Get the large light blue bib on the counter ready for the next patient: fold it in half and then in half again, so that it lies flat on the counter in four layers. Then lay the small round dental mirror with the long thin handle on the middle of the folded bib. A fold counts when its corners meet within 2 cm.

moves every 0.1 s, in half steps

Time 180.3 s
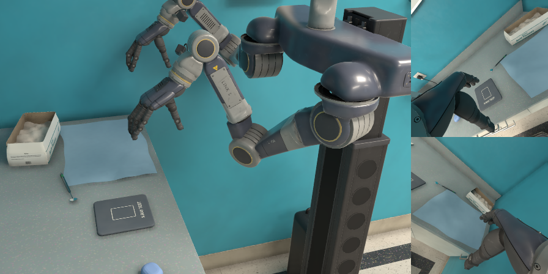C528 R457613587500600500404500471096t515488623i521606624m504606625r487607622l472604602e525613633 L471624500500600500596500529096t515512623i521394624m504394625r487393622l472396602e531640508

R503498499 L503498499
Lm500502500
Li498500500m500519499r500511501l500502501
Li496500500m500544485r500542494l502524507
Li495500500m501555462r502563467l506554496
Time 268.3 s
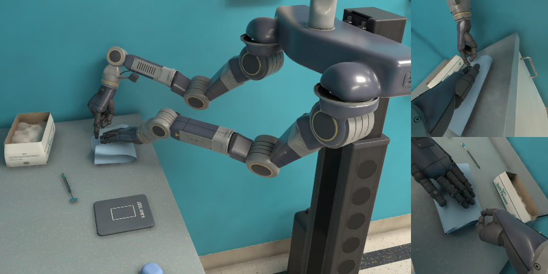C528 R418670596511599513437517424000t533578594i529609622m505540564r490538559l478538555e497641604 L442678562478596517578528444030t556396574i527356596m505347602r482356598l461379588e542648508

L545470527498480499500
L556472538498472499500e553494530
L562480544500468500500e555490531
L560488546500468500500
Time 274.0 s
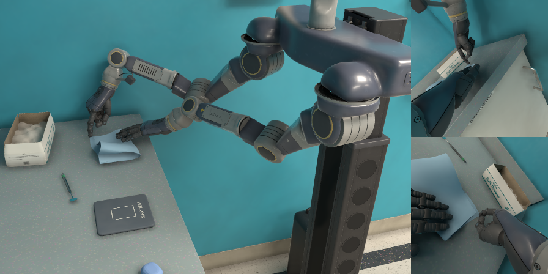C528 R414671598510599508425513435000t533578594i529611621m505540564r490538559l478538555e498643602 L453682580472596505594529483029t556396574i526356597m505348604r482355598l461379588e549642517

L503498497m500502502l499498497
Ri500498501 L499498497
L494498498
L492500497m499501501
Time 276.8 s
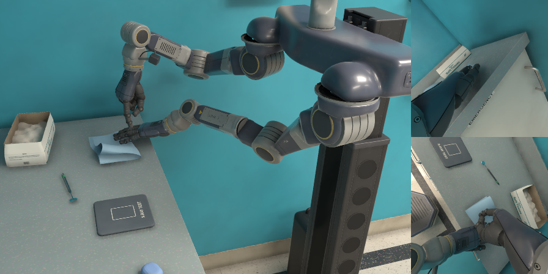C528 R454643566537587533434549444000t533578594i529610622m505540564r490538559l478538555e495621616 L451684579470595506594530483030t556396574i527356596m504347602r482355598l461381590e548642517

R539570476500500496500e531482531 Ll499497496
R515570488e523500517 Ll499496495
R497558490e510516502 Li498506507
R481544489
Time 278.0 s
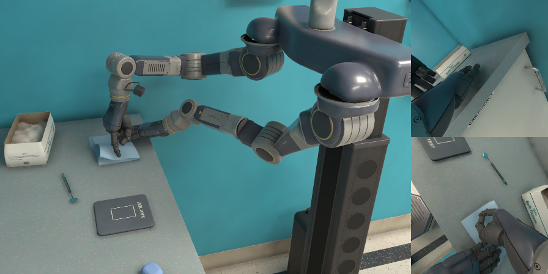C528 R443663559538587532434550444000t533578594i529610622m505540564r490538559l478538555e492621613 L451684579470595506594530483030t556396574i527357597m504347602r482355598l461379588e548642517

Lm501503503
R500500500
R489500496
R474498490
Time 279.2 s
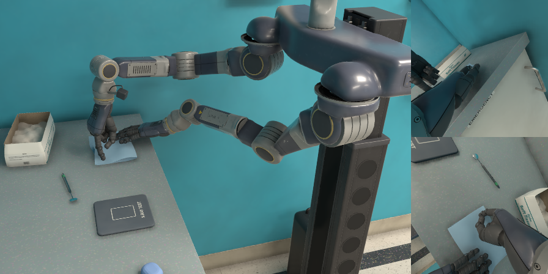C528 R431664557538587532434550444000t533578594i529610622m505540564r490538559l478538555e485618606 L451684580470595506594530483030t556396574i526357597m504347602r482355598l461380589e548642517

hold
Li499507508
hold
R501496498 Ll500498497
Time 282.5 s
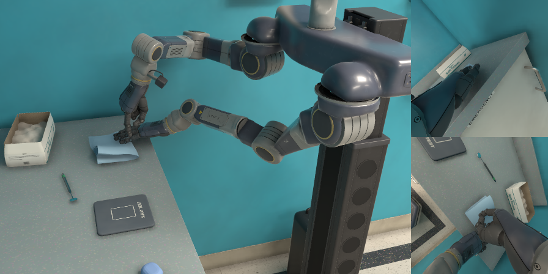C528 R455648561529585543421547461000t533578594i529610622m505540564r490538559l478538555e494603619 L451684580470595506594530483030t556396574i527356597m504347602r482355598l461380589e548642517

R520548522503500492500e520512514 Lm500503502
R503548510e509522503
R489542502
R477532500
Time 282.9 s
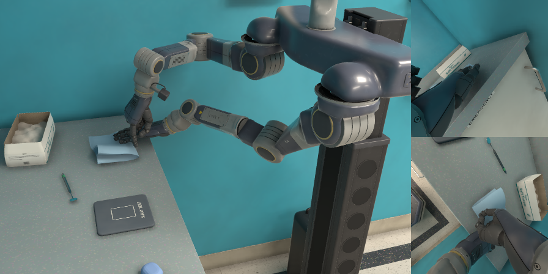C528 R457658564532584544423550461000t533578594i529610622m505540564r490538559l478538555e496607621 L451684580470595506594530483030t556396574i527356597m504347602r482355598l460379588e548642517

R467520498 Li500508507m501502503
R461512496
R454506498
R450502496
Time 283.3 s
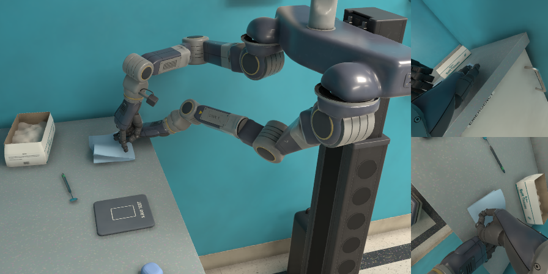C528 R448662564532584545423550461000t533578594i529610622m505540564r490538559l478538555e493609617 L451684579470595506594530483029t556396574i527357597m505347602r482355598l460379588e548642517

R456504497 Ll500498497
R470508500e486496486 Li499507508
R485508501 L505508498m499502503l500501501
R496506500i500503498 L505500498l499498496
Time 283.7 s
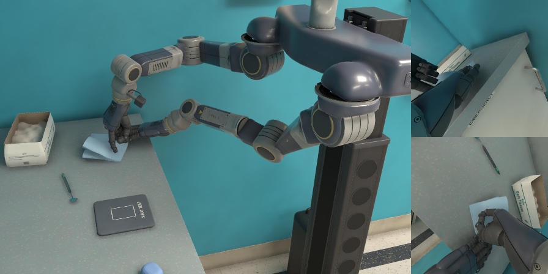C528 R440663564531584544422550461000t533578594i529607623m505540564r490538559l478538555e490608615 L451684579470595506594530483029t556396574i526357597m505347602r482355598l461380588e548641517

L504494500l499497495
L504492500m499501501l499496494
Ri500505498 L502494501i500504504l500498496
L500496504m500499498l500501500
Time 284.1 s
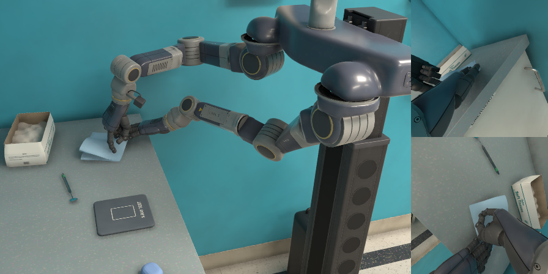C528 R440663564531584544422549461000t533578594i528608621m505540564r490538559l478538555e490608615 L451682580472596505594529483027t556396574i526360601m504348604r482355598l460378587e548641518

Li501502501
Ri501504499 L502498501i501501501m500498498l500498497
Li501500500m500499499
Li500499499l499496495
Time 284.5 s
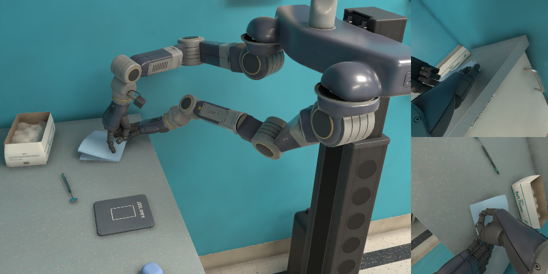C528 R440663564531584544422549461000t533578594i528610621m505540564r490538559l478538555e490608615 L451682580473596505594528483028t556396574i527360600m504347602r482355598l461380589e547640518

Ri502503499 Li500499499
Ri502503499 L503498499i500498499
L508490496503504499500i500499499
L514484490504508500500i500499499
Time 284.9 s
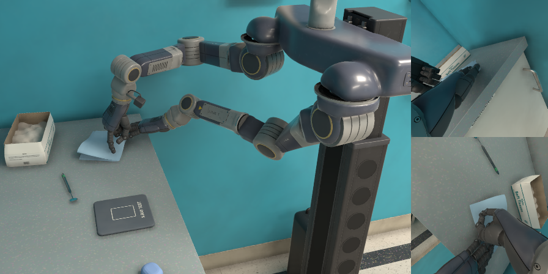C528 R440663564531584544422549461000t533578594i529610621m505540564r490538559l478538555e490608615 L452680580473596507594527481029t556396574i527358599m504347602r482355598l460379588e549640518

L521488478507516498500
L523496468507522498500i500499499
L514508467505522498500
L503518475504518500500
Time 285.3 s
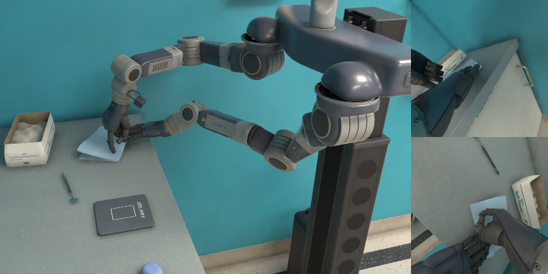C528 R440663564531584544422549461000t533578594i529611621m505540564r490538559l478538555e490608615 L456681574476596515591528468030t556396574i527357597m504346602r482355598l460379588e556648515

L497522486503512499500
Ri502502500 L495520492500506500500
L495516496
R504498500i502502499 L497516497
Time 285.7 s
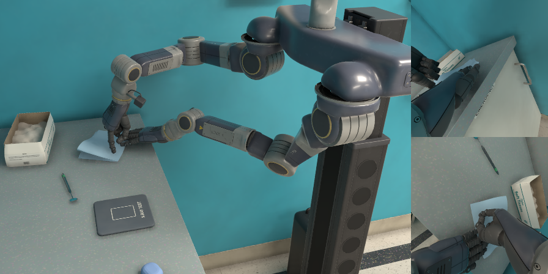C528 R440663564531584544422549461000t533578594i529610622m505540564r490538559l478538555e490608615 L454684573476595517589529465031t556396574i527356597m504345600r483355597l460379588e555650513

R503484499i502503498 Lm500502502l500500499
R499470497501500498500 Lm500503503l500498497
R496456492496502500500i500500499 Lm500503504
R494446483490502505500i499498501 Lm500503505l499497496
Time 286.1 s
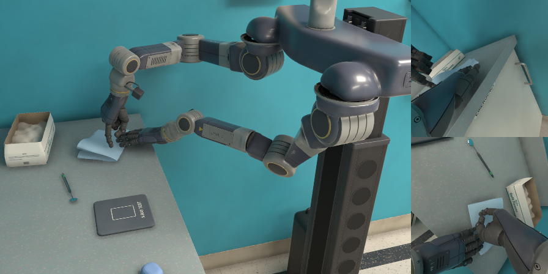C528 R439655563531586542421547460000t533578594i530612620m505540564r490538559l478538555e489606614 L454685573475595517589530465031t556396574i527356596m504345599r483354596l461379588e555650512

R488440474484504509500i498498501 Lm500504505l499497495
R479442465481504512500i499498501e493482495 Li499501501m500505505r499502502l499497495
R465458451478504513500 Lm500504505l500500499
R455474438477502515500 Li499501500m500505506l500501500
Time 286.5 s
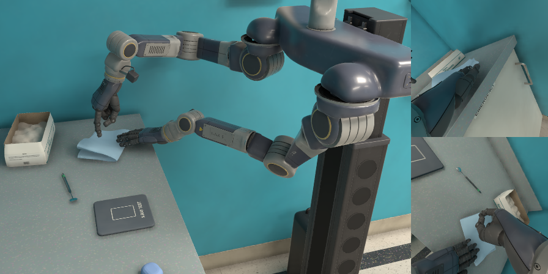C528 R432645553523593527417533456000t533578594i529610621m505540564r490538559l478538555e488603613 L454685573475595517589530465031t556396574i526356597m504345600r483355597l461379588e555651512

R448484434477502517500 Ll500501501
R448486432475502516500 Li500501500m500506506l499497496
R448488432475502516500e482518474 Lm500506506r499501502l499496495
R454490440477502515500e485514477 Li501499500l499496494
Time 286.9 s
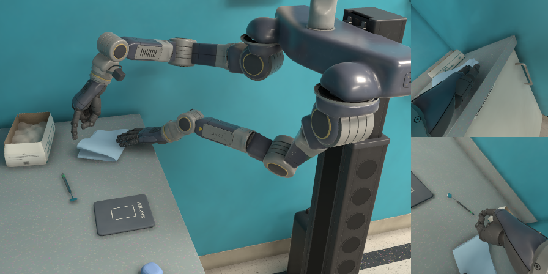C528 R420642537512599509413515453000t533578594i529610621m505540564r490538559l478538555e482607607 L454684573475595517589530465030t556396574i526358597m504346601r482355597l460379587e555650512

R476494466488500510500 Li501500501l500500499
R495498490496500505500 Li500499500m500506507
Ll500501501
Lm500507507r500502501l499497496
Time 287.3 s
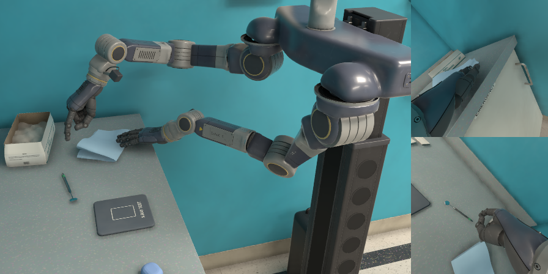C528 R418642535509599505413510452000t533578594i529610621m505540564r490538559l478538555e481608605 L454684573475595517589530465031t556396574i527356597m505346601r482355598l461380589e555650512

R502498501 Ll499496495
Rt500498502i499500500 Lm500507507r500501500l499496494
Rt499486515i496499501m500500501 Ll500497496
Rt494459530i491498502m500501504r500500502 Ll500501500
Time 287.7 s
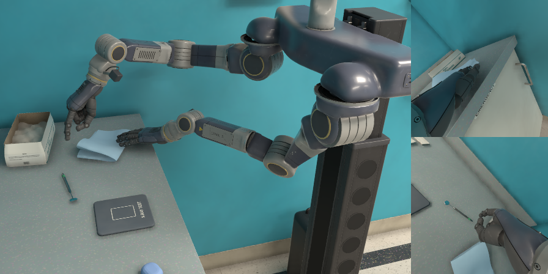C528 R418642535509599505413510452000t533571603i526610622m505540565r490538559l478538555e482608605 L454684573475595517589530465030t556396574i526356597m505346601r482356597l461379587e555650512

Rt490432529i491497502m501502507r500501505l501500502
Rt487430515i492496502m501501506l501501503 Lm499507508l499498497
Rt487448501i494497501m501502505l501500502 Ll499496495
Rt491472495m500502504r500500502l501500501 Lr500499500l499496494
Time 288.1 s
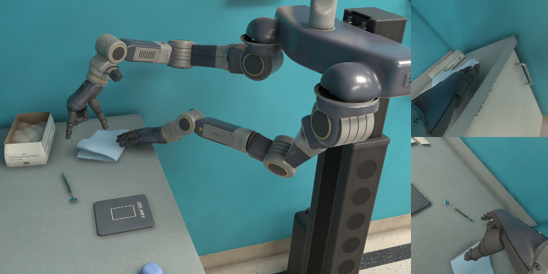C528 R418642535509599505413510452064t518495625i516606624m507542572r490539563l479538557e482608605 L454684573475595517589530465030t556396574i526356597m504346601r482356597l460379588e555650512

Rr500500502l501500501 Ll500497496
Ll500501500
Rt499503501i500499500r500501502l500501502
R500502494t500512501i500491501 Lm500508509l499498497
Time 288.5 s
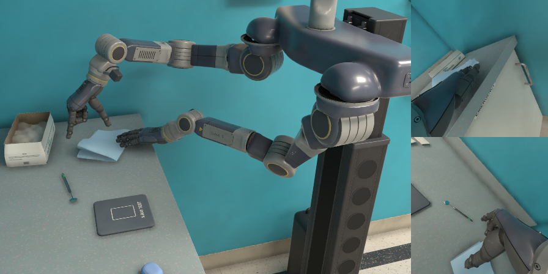C528 R418642535509599505413510452068t515490624i515603625m506543574r490539566l479538559e482608605 L454684573475595517589530465030t556396574i526356597m504346601r482355597l461381590e555651512

R496506488t500515500i500488501r500501501 Ll499496495
R494512483499502502500t500512498i500488500 Ll499496494
R491514479499502504500t500509493i500489491 Ll499497496
R489516477499502504500t501511485i500487484 Lm499509509l500501500
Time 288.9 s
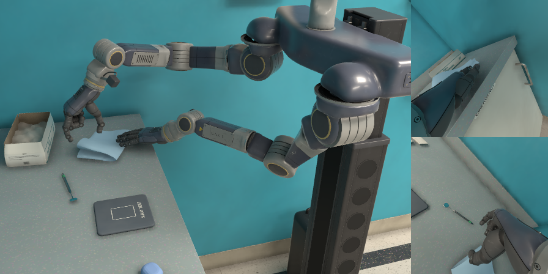C528 R415645531507600504412509453042t515508620i515585621m506543574r490540566l479539560e480610603 L454684573475595517589530465030t556396574i526356597m505346602r482355597l460379587e555651512

R489518472499500504500t501510485i501489484
R488520470498502506500t501511489i501490490 Ll500498497
R485522467498502506500t501511495i502490497
R483522466498502506500t501510498i501489499 Ll499496494
